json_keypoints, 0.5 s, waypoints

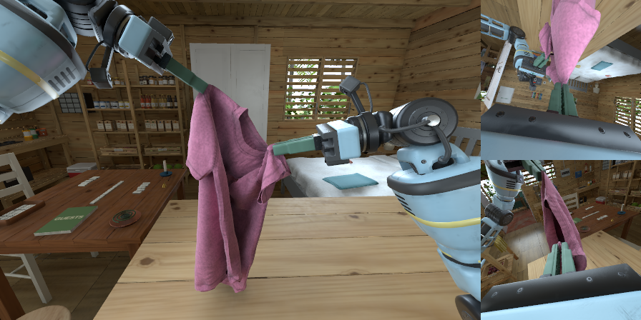R 561 -77 1237, 27 93 -26, 96 -28 0, 6. L 590 77 1353, 20 -80 -56, 97 24 0, 2. Base. Head 0 18. Camera 218 0 1325, 95 0 -31, 0 -100 0
{"right": {"points": [528.6, -188.4, 1267.6, 549.2, -73.5, 1236.9, 573.7, -80.8, 1236.8]}, "left": {"points": [565.6, 173.4, 1419.7, 600.8, 79.6, 1352.8, 579.1, 74.1, 1352.8]}, "base": [0.0, 0.0, 0.000], "head": [0.001, 0.314]}

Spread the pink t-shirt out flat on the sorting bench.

{"right": {"points": [538.3, -185.7, 1187.1, 557.0, -70.0, 1158.0, 583.1, -77.4, 1157.8]}, "left": {"points": [565.7, 173.7, 1419.5, 602.0, 79.9, 1352.9, 577.8, 73.9, 1352.8]}, "base": [0.0, -0.1, 0.000]}
